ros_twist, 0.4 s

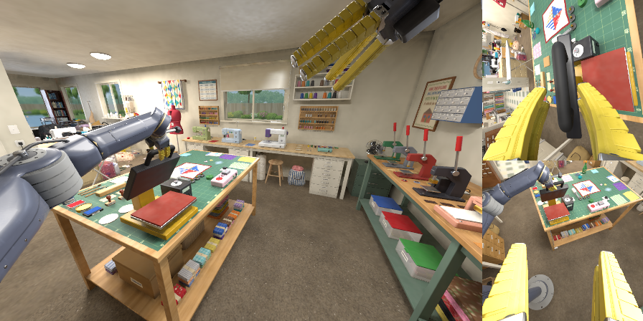R 429 -205 1575, 60 45 -66, 55 -83 -8, 110. L 929 276 1312, 69 28 -67, -39 -63 -67, 53. Camera 112 -13 1528, 94 -14 -32, -15 -99 0

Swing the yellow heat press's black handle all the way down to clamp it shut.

right_twist: {linear: {x: 0.000, y: 0.000, z: 0.000}, angular: {x: 0.00, y: 0.00, z: 0.00}}
right_gripper: {position: 0.110}
left_twist: {linear: {x: 0.046, y: 0.020, z: -0.048}, angular: {x: 0.00, y: 0.01, z: 0.01}}
left_gripper: {position: 0.046}
